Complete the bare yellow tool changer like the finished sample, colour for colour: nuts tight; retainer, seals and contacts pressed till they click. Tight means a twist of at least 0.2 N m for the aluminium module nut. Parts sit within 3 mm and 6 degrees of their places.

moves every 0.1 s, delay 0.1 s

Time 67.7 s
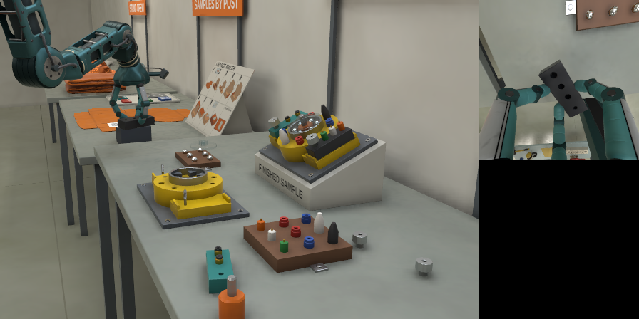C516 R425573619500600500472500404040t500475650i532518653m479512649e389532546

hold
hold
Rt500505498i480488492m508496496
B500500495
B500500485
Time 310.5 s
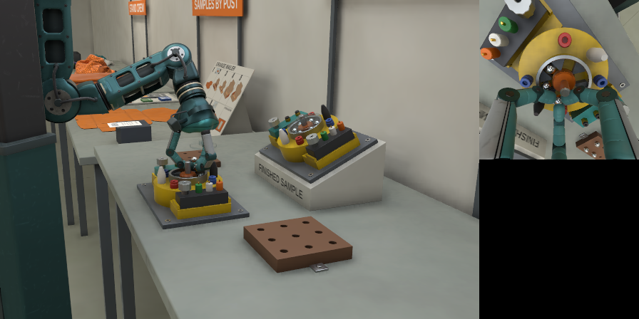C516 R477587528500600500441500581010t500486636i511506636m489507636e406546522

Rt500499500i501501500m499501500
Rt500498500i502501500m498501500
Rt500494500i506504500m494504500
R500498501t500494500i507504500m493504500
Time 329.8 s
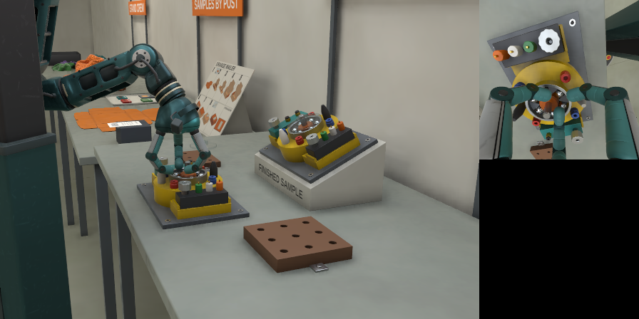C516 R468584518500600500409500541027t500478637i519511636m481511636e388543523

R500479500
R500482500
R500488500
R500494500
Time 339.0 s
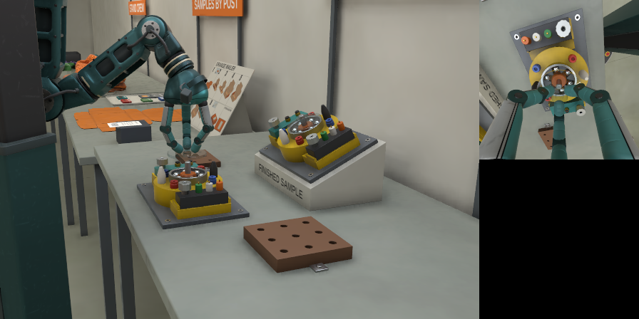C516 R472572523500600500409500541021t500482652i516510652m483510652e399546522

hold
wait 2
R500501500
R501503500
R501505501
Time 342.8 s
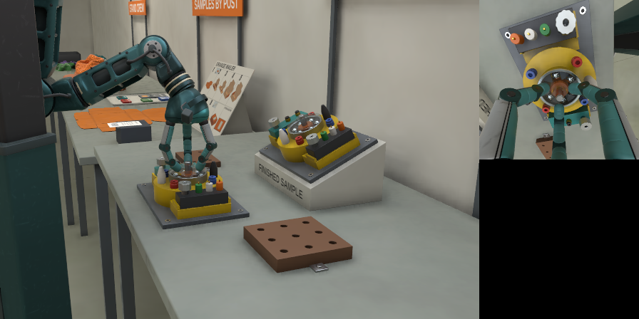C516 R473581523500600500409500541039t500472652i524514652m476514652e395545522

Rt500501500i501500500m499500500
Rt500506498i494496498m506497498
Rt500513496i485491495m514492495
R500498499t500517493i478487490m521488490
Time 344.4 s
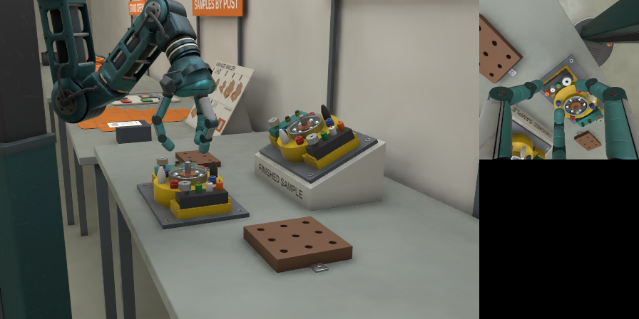C516 R477562491500600501434499576060t500462652i534519653m467519652e418546522

R501498494
hold
hold
hold
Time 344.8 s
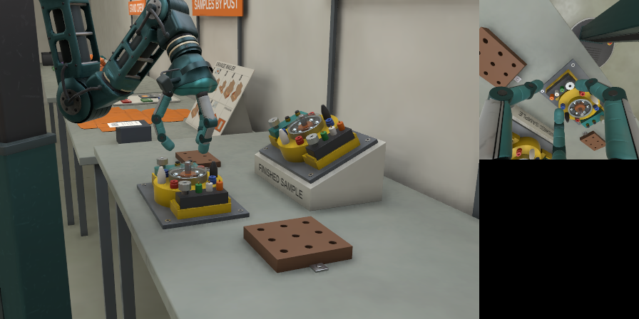C516 R478561488500600500438500578060t500462652i534519653m467519652e420546520

hold
hold
hold
hold
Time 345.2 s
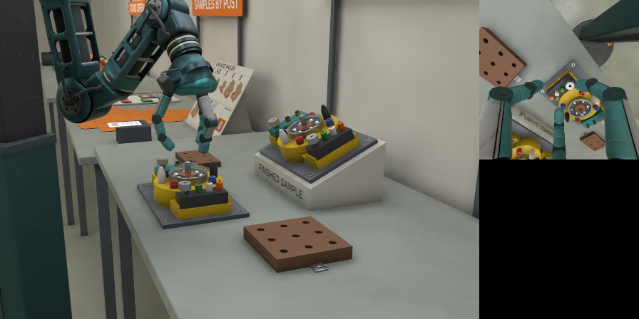C516 R478561488500600500438500578060t500462652i534519653m467519652e420546520

hold
hold
hold
hold
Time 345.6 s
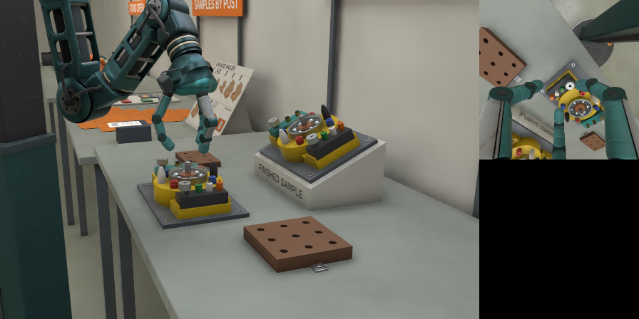C516 R478561488500600500438500578060t500462652i534519653m467519652e420546520

done
